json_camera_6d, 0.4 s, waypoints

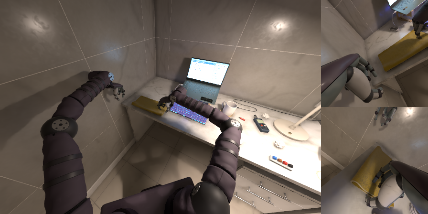R 25 28 937, -5 71 70, -88 -36 30, 24, tips 15 14 140, 15 71 141, 7 35 80, -9 33 70, -23 31 63. L -321 -75 863, 0 74 67, -43 61 -67, 18, tips 15 -18 140, 15 -66 141, 6 -35 80, -9 -32 70, -23 -32 62. Camera 667, 0 -74 -67
{"right": {"position": [0.025, 0.028, 0.937], "rotation": [-0.467, 0.605, -0.646, -0.883, -0.358, 0.303], "gripper": 0.024, "thumb": [0.015, 0.014, 0.140], "index": [0.015, 0.071, 0.141], "middle": [0.007, 0.035, 0.080], "ring": [-0.009, 0.033, 0.070], "little": [-0.023, 0.031, 0.063]}, "left": {"position": [-0.321, -0.075, 0.863], "rotation": [0.905, 0.286, -0.315, -0.426, 0.610, -0.668], "gripper": 0.018, "thumb": [0.015, -0.018, 0.140], "index": [0.015, -0.066, 0.141], "middle": [0.006, -0.035, 0.080], "ring": [-0.009, -0.032, 0.070], "little": [-0.023, -0.032, 0.062]}}

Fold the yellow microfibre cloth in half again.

{"right": {"position": [0.019, 0.029, 0.942], "rotation": [-0.467, 0.603, -0.647, -0.883, -0.354, 0.308], "gripper": 0.014, "thumb": [0.015, 0.020, 0.140], "index": [0.015, 0.064, 0.141], "middle": [0.007, 0.035, 0.080], "ring": [-0.009, 0.033, 0.070], "little": [-0.023, 0.032, 0.062]}, "left": {"position": [-0.321, -0.075, 0.863], "rotation": [0.905, 0.286, -0.315, -0.426, 0.610, -0.668], "gripper": 0.018, "thumb": [0.015, -0.017, 0.140], "index": [0.015, -0.067, 0.140], "middle": [0.006, -0.035, 0.080], "ring": [-0.009, -0.032, 0.069], "little": [-0.023, -0.032, 0.062]}}
